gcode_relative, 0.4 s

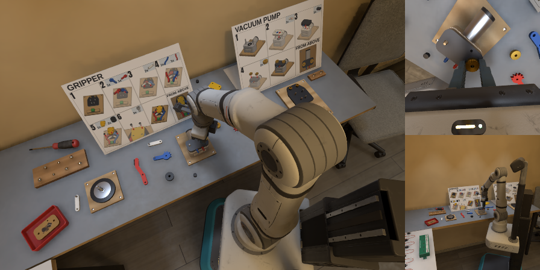R 270 -272 890, -1 0 -100, -19 -98 0, 24. Base. Camera 196 114 1651, 10 -46 -88, -99 -14 -3

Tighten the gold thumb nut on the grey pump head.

G91 G1 X-0.4 Y0.0 Z-0.1 A0.3 B0.0 C-47.9 S18.8
